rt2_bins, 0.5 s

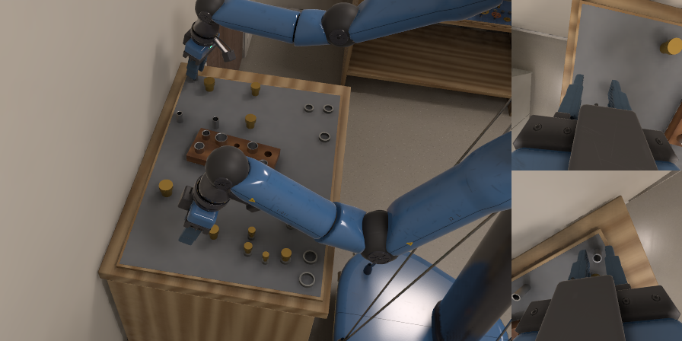R 745 -325 46, 23 -8 -97, -32 -95 0, 27. L 628 216 112, 34 0 -94, 0 -100 0, 40. Base. Camera 435 811 1070, 7 -62 -78, -99 -16 4

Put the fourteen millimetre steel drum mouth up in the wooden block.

0 128 128 125 128 128 128 234 128 128 128 128 128 128 146 128 128 128
